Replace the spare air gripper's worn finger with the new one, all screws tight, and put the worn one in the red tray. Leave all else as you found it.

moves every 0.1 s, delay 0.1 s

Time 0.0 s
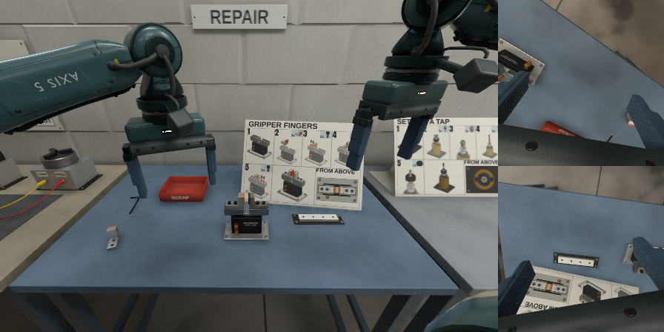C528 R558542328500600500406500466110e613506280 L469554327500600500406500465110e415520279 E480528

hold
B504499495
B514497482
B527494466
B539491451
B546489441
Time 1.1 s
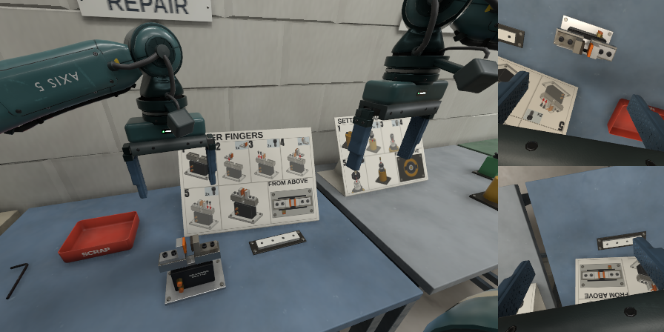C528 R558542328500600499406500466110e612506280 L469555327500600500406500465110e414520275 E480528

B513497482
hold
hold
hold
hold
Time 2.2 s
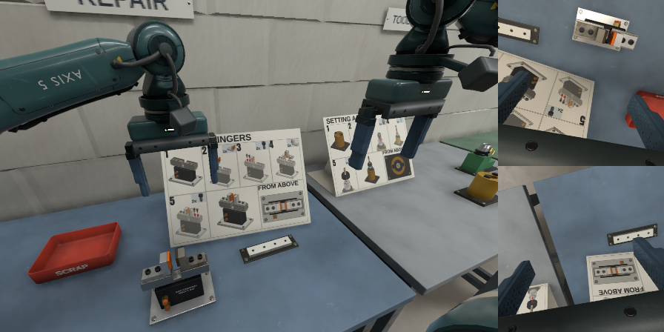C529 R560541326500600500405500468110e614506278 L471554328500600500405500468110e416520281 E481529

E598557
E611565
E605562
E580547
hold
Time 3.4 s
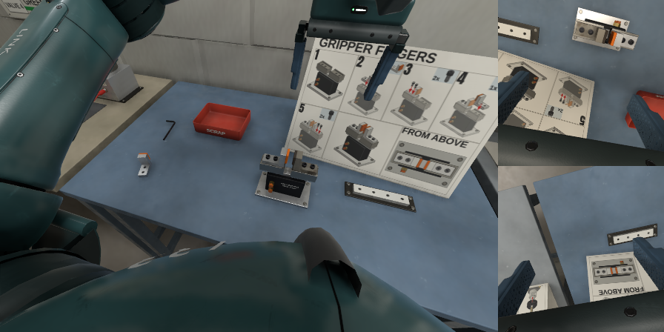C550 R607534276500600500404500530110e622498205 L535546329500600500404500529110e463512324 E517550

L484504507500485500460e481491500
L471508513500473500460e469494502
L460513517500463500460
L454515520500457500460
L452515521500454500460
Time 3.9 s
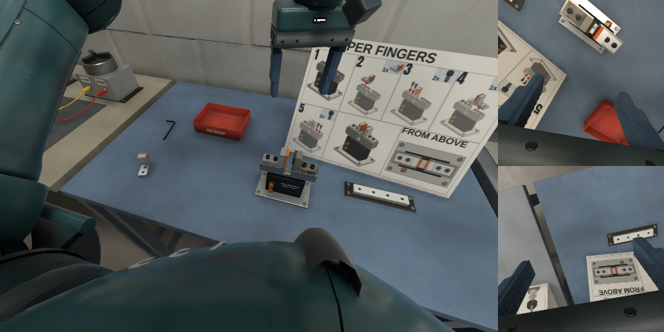C550 R607534276500600500404500530110e622498205 L521551336500600501402500483075e450510325 E517550

L452514521500453500500
L450515521500453500500
L450517519500454500500
L450519518500453500500e459507489
L449519519500453500500e461507487
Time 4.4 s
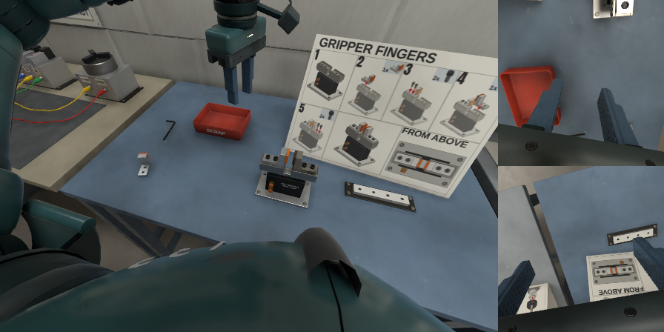C550 R607534276500600500404500530110e622498205 L494560347500600500452500412040e425515323 E517550

L450516520500454500500e465509487
L451517520500453500500e469510487
L452519519500453500500
L451517518500454501500
L451515517500454501500
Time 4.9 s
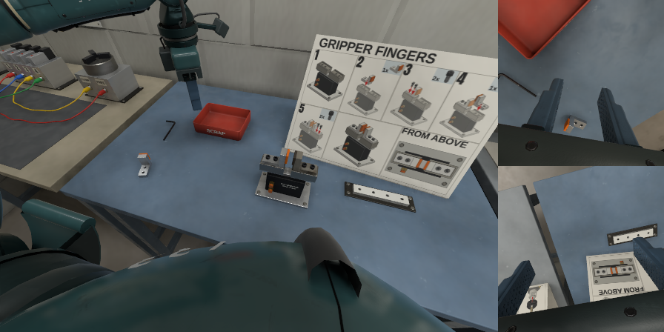C550 R607534276500600500404500530110e622499205 L466570357500600500539500408040e406520315 E517550

L453515518500453500500
L455518519500454500500
L459524517500460500500
L464531514500466500500
L475533508500478501500
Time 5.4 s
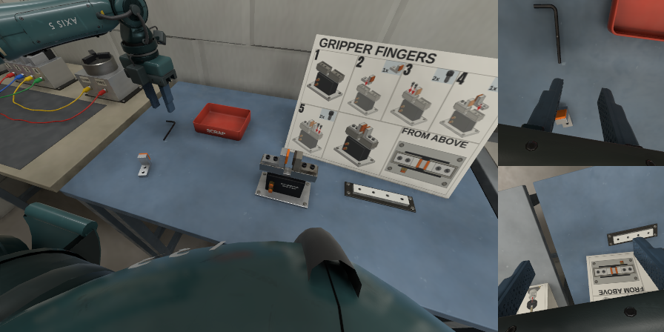C550 R607534276500600500404500530110e622499205 L442581367501600499594499467040e395527309 E517550

L487530504500489501500
L495522501501495500500
L499514500501499500500
L500506500
hold
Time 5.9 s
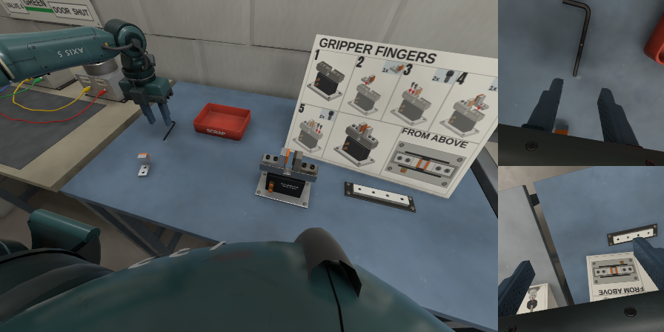C550 R607534276500600500404500530110e622499205 L436594369500600500598500483040e393532307 E517550

hold
L498503504
L496507508500500500480
L496515507
L498521504
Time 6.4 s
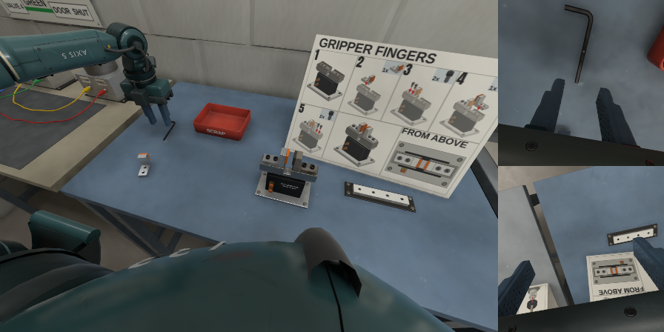C550 R607534276500600500404500530110e622498205 L435596371500600500598500483032e394532308 E517550

L500524502
L500522502500499500500
L500516501
L500510500
L500505500
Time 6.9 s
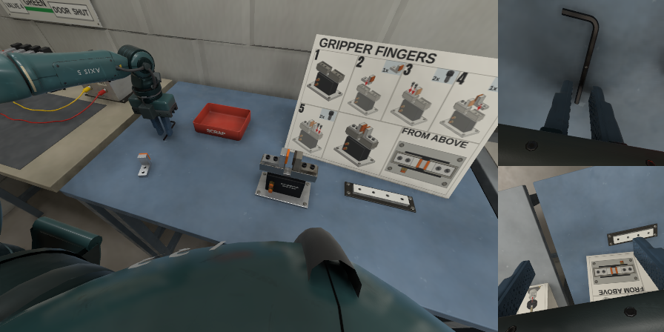C550 R607534276500600500404500530110e622498205 L435607372500600499599500483020e395536310 E517550

hold
hold
L500500500
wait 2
L499501500
L499502500
L500503500
L501504500
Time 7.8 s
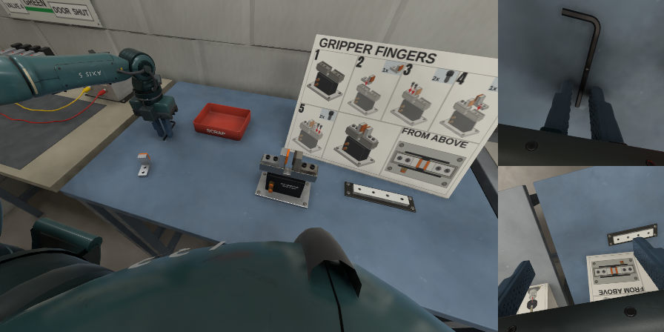C550 R607534276500600500404500530110e622498205 L435608372500600500599500483020e395536310 E517550

L500504500
L500500500
hold
hold
hold
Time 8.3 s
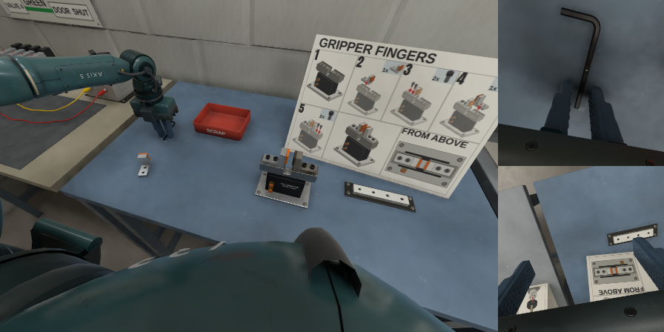C550 R607534276500600500404500530110e622498205 L435609372500600500599500483020e396537310 E517550

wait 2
L500500500500500500490
hold
L499500500
hold
L500500500500500500490
hold
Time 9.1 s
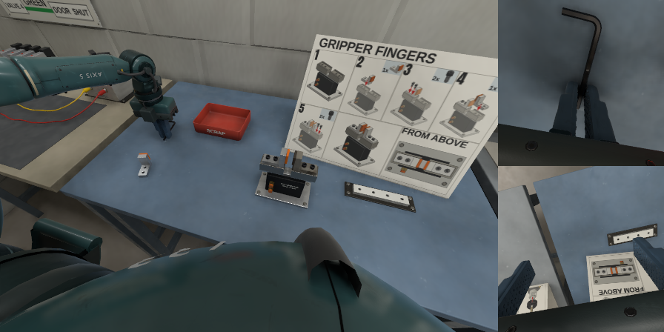C550 R607534276500600500404500530110e622498205 L435609372500600500599500483006e396537310 E517550

hold
hold
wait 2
L500493501
L501483500
L505468497500502499500
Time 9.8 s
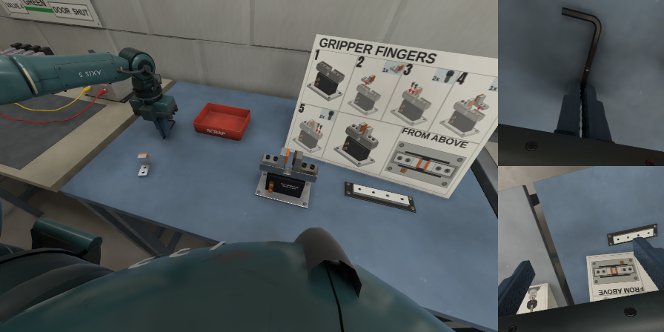C550 R607534276500600500404500530110e622498205 L435607372500600500599500483005e396536310 E517550

L512458492500505497500
L522460485500509495500
L531468478501514492500
L538475474502517490500
L542479471503519489500
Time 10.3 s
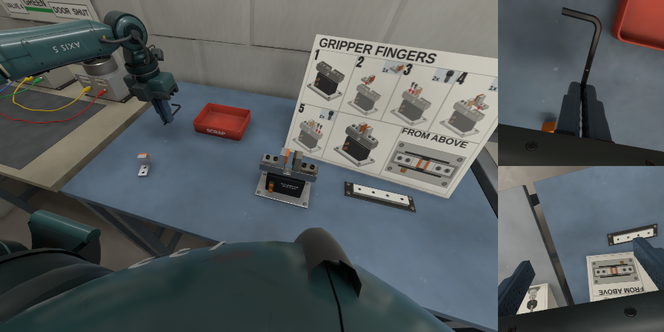C550 R607534276500600500404500530110e622498205 L446587364510600501594491467005e392532307 E517550

L543483471503520488500e497496496
L545484473504520488500
L546483473505519488500
L547482472506519488500
L547483472508519488500
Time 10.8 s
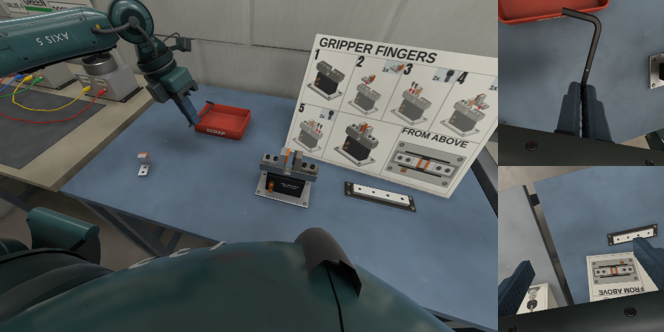C550 R607534276500600500404500530110e622498205 L470577348531595501572478434005e391530305 E517550

L547484472508519488500
L546484471509518488500e508496507
L545483470510517489500e509494508
L545483470510517489500e511494510
L545485471511517489500
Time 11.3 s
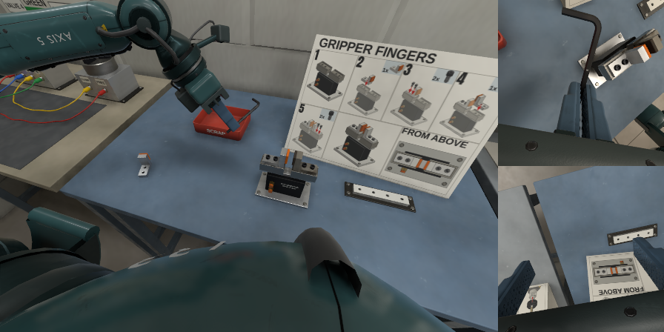C550 R607534276500600500404500530110e622498205 L496568332551586503539480410005e395529309 E517550

L544484473512516488500
L541483473512515489500
L535485477510512491500
L529488481508509493500
L520491487506507495500
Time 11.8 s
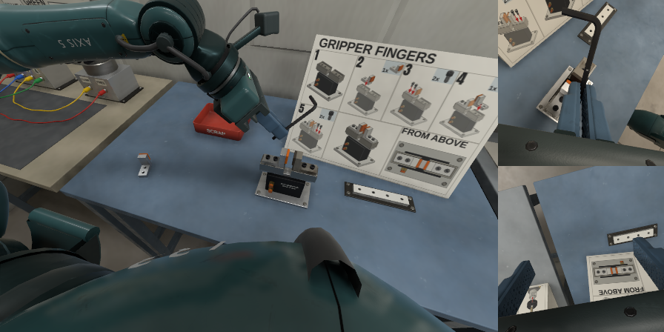C550 R607534276500600500404500530110e622498205 L517560318567574504511495401005e405526316 E517550

L511494493504504496500e506494502
L505497497e502496500
L502498499
L501498500
hold
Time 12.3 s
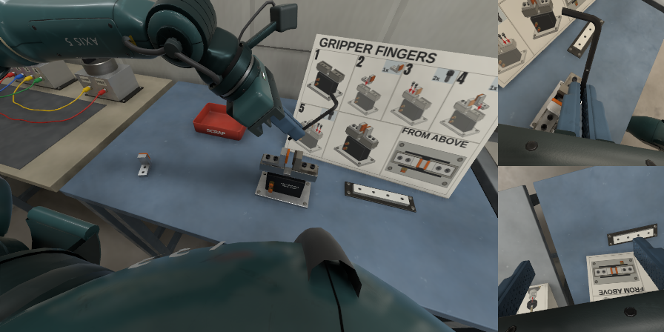C550 R607534276500600500404500530110e622498205 L522557315570571504506500400005e409524318 E517550

L500499499
hold
hold
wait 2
R501500499500502501500
R502500498501505501500
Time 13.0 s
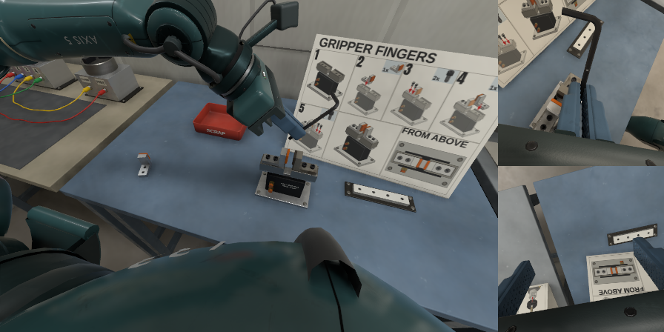C550 R607534276500600500405500530110e622498205 L522557315570571504506500400005e409524318 E517550

R503500498502508502500
R504501497503511504500
R505501496503513505500e503509489
R506502495503516506500e503511488
R506502495504519508500e505516487
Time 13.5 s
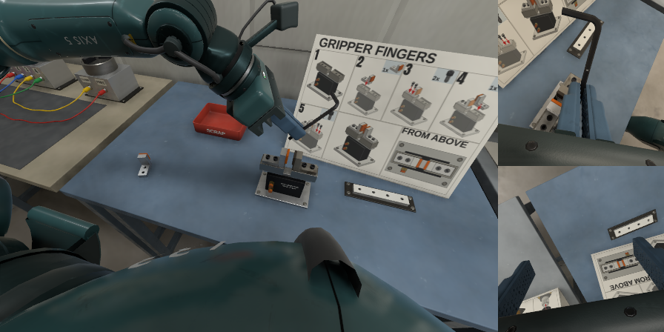C550 R609534274493600505413492548110e623502201 L522557315570571504506500400005e409524318 E517550

R505503496504521509500e506520488
R504504497503523511500e506521489
R503505498502524513500e506523490
R502505500502524514500e507527492
R499506502501524516500e508530496
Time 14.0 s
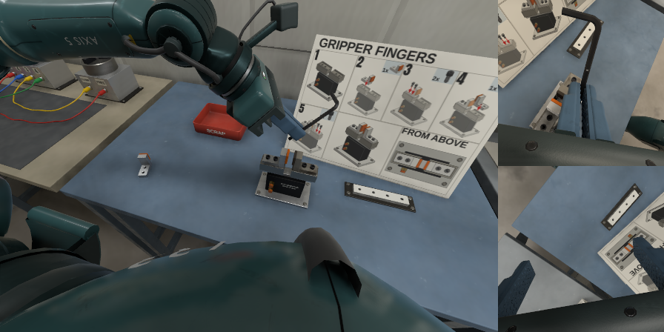C550 R611536272477596517444473578110e626513195 L522557315570571504506499400005e409524318 E517550

R496506505499524518500e508531500
R493506508498524519500e507529504
R490505511496523519500e508531508
R486502513494521519500e508530515
R482501516492519520500e507528519
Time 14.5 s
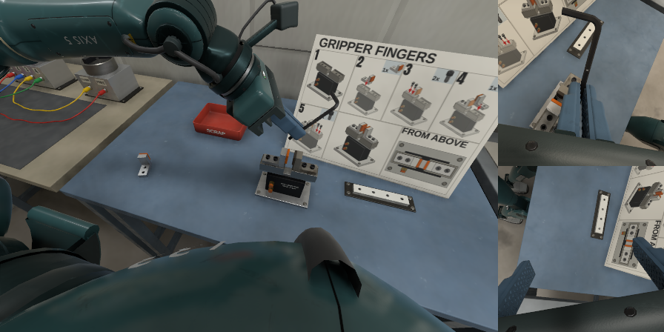C550 R607539277456585529495465594110e631530196 L522557315570571504506500400005e409524318 E517550

R478499519491517520500e506525524 Le500499499
R474496520488515519500e507520530
R469493523485515519500e505517537
R466492525483514518500e503511539
R465493524481513516500e501506538 L500501500
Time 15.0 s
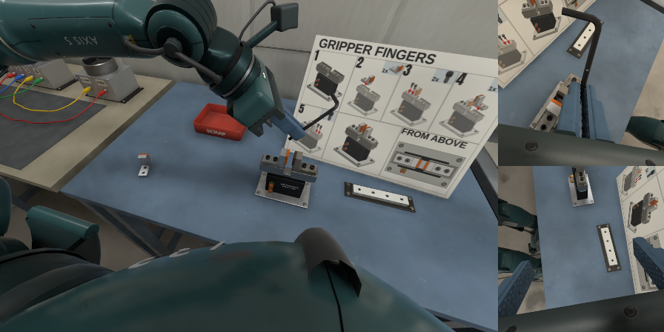C550 R593538288437572528533492594110e634543211 L522558315570571504506500400005e409524318 E517550

R464493524479513514500e499502540
R464494524478512512500e497499540
R464496523477512510500e495496538
R464497522475512508500e494492535
R464499521475512506500e493489532
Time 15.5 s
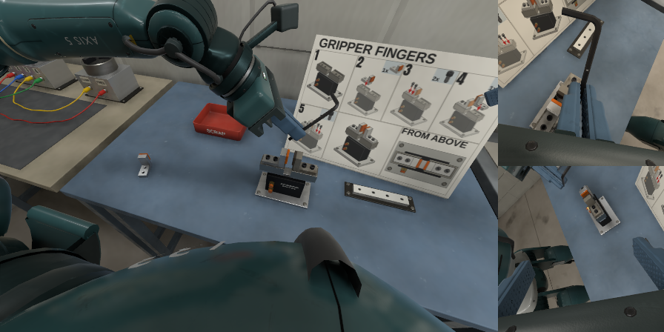C550 R573534301426565515550539577110e633544233 L522557315570571504506500400005e409524318 E517550

R464500520476512504500e491489532
R466501517478512502500e490489530
R469502515479512500500e489488526 Le500500500
R471503513480511499500e489486523
R474503512483510498500e490487519
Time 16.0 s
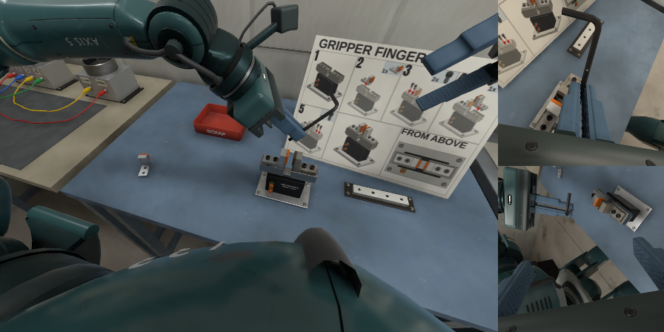C550 R555535311425566503561568540110e628537251 L522557315570571504506500400005e409523318 E517550

R477504510485510497500e490488517
R481504508487509497500e491490514
R484504506489507498500e492490511
R487503505492506498500
R490502503494505498500
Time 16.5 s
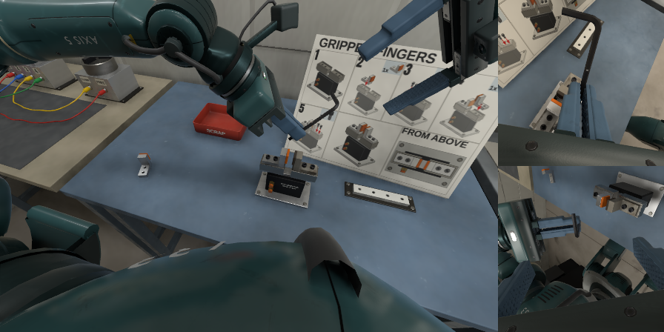C550 R544537315428569497569572511110e622530260 L522557315570571504506499400005e409523318 E517550

R493501502496503498500
R497501501498502499500
hold
hold
hold
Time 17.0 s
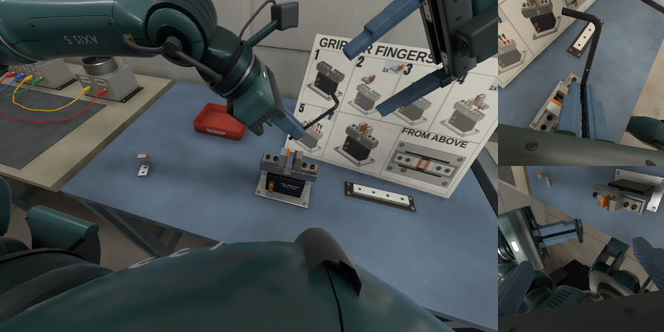C550 R541537316429571496571571503110e620528262 L522557315570571504506500400005e409523318 E517550

R495506500500500500460
R489513500500500500460
R484518499500499500460
R481520499500500500460
R479521499500500500460
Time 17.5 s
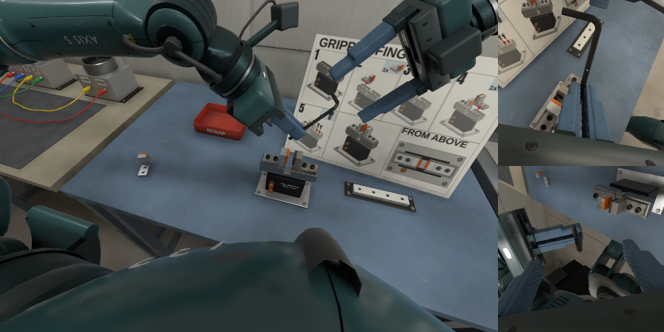C550 R536543316430571496571571504085e620530263 L522557315570571504506500400005e409523318 E517550

R480520499500500500460
R485515499500500500460
R490509499500500500460
R495505500500500500465
hold
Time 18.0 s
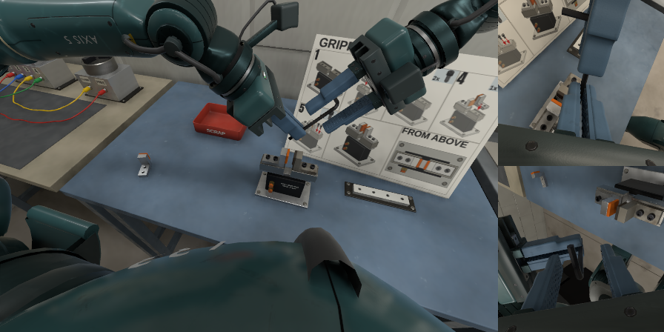C550 R527551315430571496571570504040e618533267 L522557315570571504506500400005e409523318 E517550

hold
R500500501501500500474
hold
hold
hold
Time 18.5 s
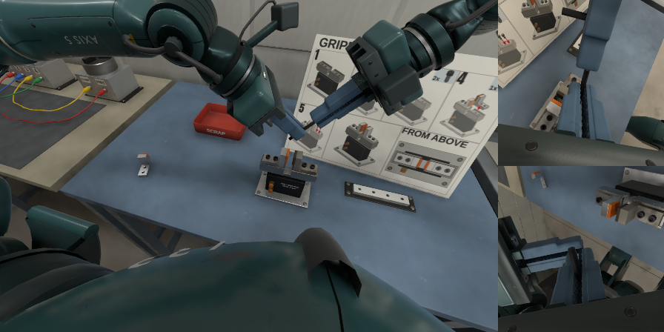C550 R527552316430571497571571504005e618534267 L522557315570571504506500400005e409523318 E517550

hold
hold
L500500500500500500515
hold
hold
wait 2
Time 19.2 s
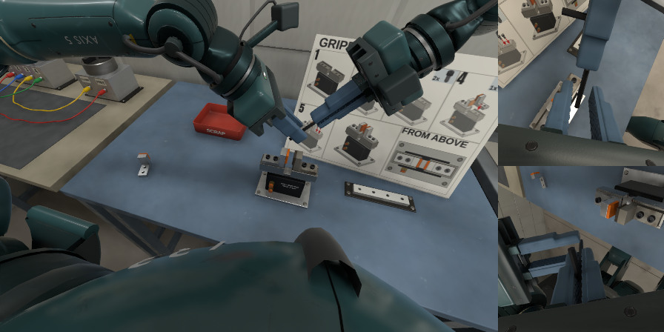C550 R527552316430571497571570504005e618534267 L522557315570571504506500400020e409523318 E517550

hold
L497496500
L491490499
L479486501501502504522
L464484505503504510500
R500501500498502498500 L451489510504506518500
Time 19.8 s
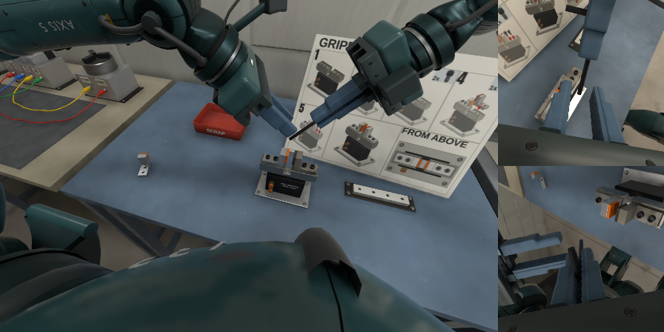C550 R527552316430571497571570504005e618534267 L516553315567574503504501400026e405523316 E517550

R500501500494506495500 L442499515505509526500
R501502500489513490500 L438505519504512530500
R502504501484522484500 L439505520503513531500e499490496
R503504500481530479500 L444504517502512529500
R504504500480535476500 L453503513501511525500
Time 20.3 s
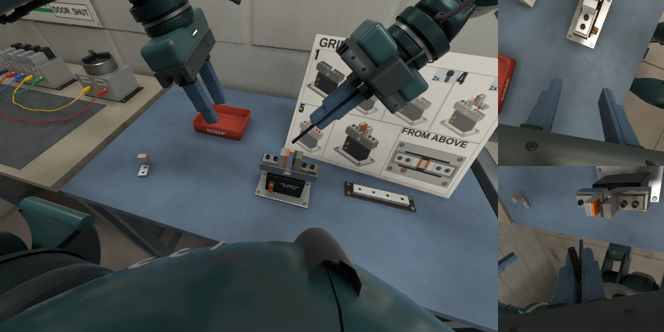C550 R528553316444583498580554472005e615527269 L484552324525597501482506402042e399520310 E517550

R504504500483538476500e476457507 L465502510500508519500
R505503501486539476500e473459506 L477501507500505513500
R505502500490538477500 L488501504500503508500
R504502500494534480500
R503502501497528484500
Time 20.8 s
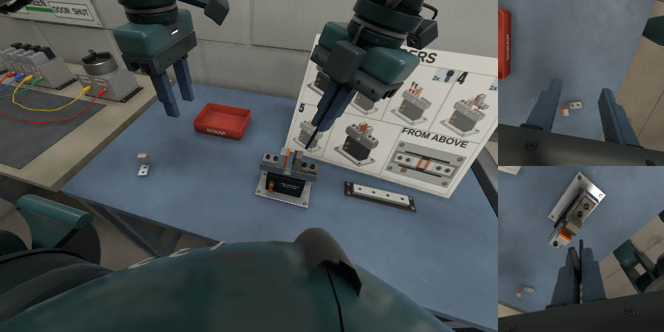C550 R531555316484599499550507414005e602506272 L470553328500600499470499404042e400518310 E517550

R502502501499521488500 L500500500
R501504500500514492500
R500507500500507496500
R500508500500503499500 L500500500
R500506500
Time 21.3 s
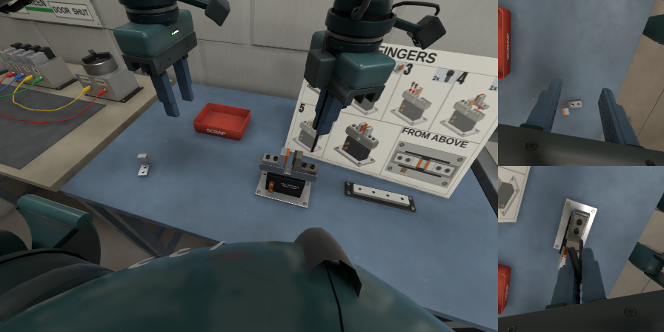C550 R531557316501600500523500403005e593498274 L470553328499600500470499404042e400518310 E517550

hold
R500501500
R500501500
hold
hold
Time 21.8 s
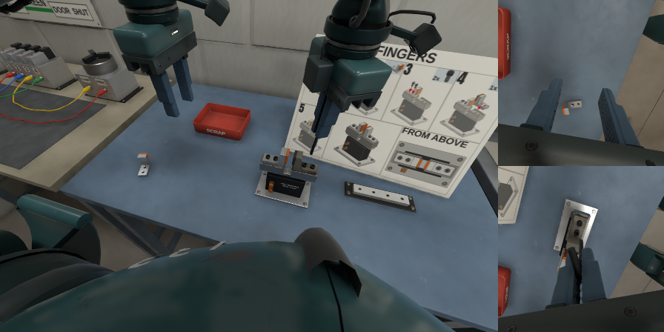C550 R531559316500600500523500403005e594499274 L470553328499600500470499404042e400518310 E517550

R500501502
R499503504
R499508504
R500511503
R501513501500499500500
R501515500
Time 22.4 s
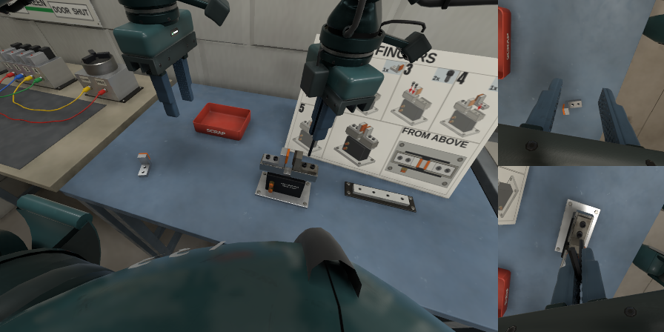C550 R531562318500600500523500403005e593501276 L470553328499600500471499404042e400518310 E517550

R500512500
R500507501
R499503500
R499502500
R500501500
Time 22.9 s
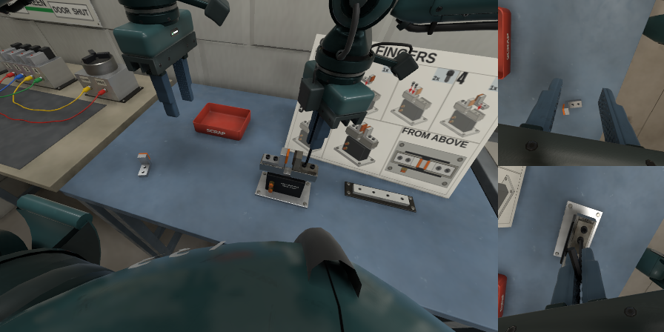C550 R531567318500600500523500403005e594503277 L470553328499600500471499404042e400518310 E517550

hold
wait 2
R499501501
R498501502
R499502502
R500503501
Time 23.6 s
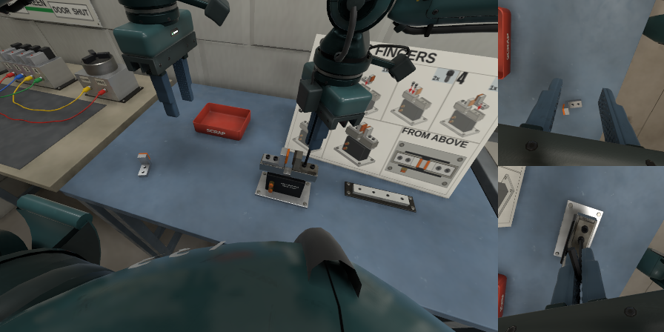C550 R531568318500600500523500403005e593503277 L470553328499600500470499404042e400518310 E517550

R500503500
R500503499
R500504500
R500505500
hold
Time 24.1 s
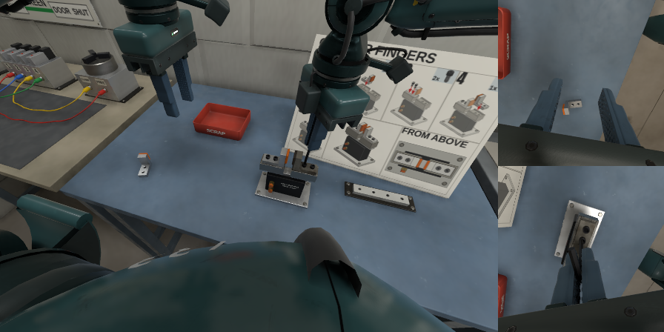C550 R531569319500600500523500403005e593503278 L470553328499600500470499404042e400518311 E517550

hold
R500502499
R499499499
R499498499
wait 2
R500501500
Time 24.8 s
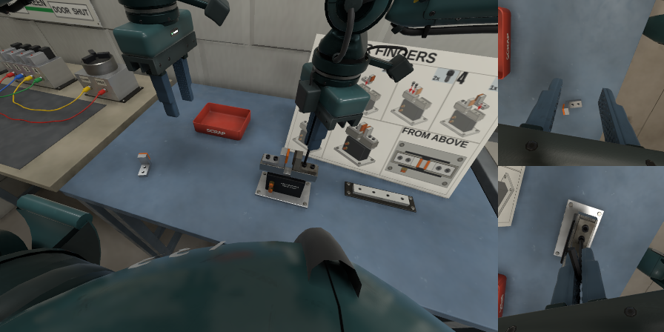C550 R531568318500600500524500403005e593503278 L470553328499600500471499404042e400518310 E517550

R500502500
R500503500
R500504500
R500505500
hold
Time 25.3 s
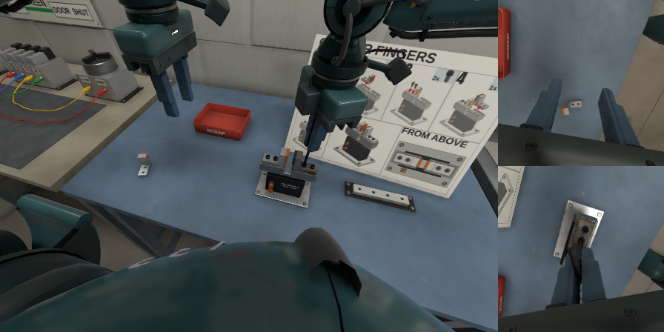C550 R531569318500600500523500403005e593504278 L470553328499600500470499404042e400518310 E517550

hold
R500502501500476500500
R499503501500451500500
R499503502500442500500
R499503501500442501500
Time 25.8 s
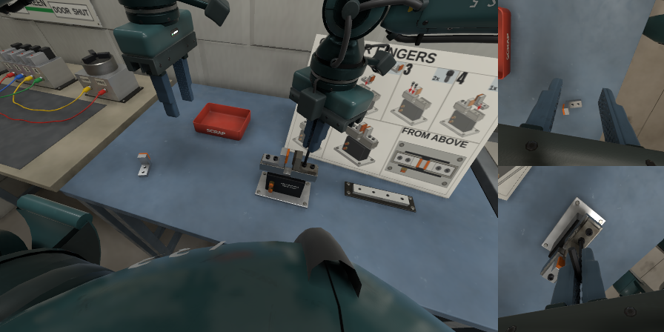C550 R531569319501600500565499424005e594506279 L470553328499600500470499404042e400518310 E517550

R499503501500442501500e503512504
R498503501500442500500
R498502501500441500500
R499502501500441501500
R499502500500442501500
